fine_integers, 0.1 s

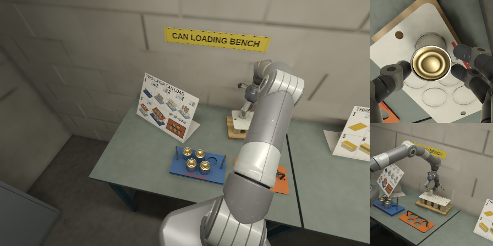R 630 -445 161, 0 0 -100, 54 -84 0, 57, tips 0 -41 176, 30 39 178, 0 39 178, -30 123 158. Base. Camera 14 135 927, 62 -18 -76, -28 -96 0
62975,-44521,16052,-30159,-8769,-77,5716,0,-4111,17557,3034,3880,17822,0,3935,17783,-3034,12308,15845,0,0,0

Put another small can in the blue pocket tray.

62933,-44420,15897,-30172,-8770,-98,4671,0,-3226,17408,3034,3085,17673,0,3239,17684,-3034,12246,15856,-5,-1,-2
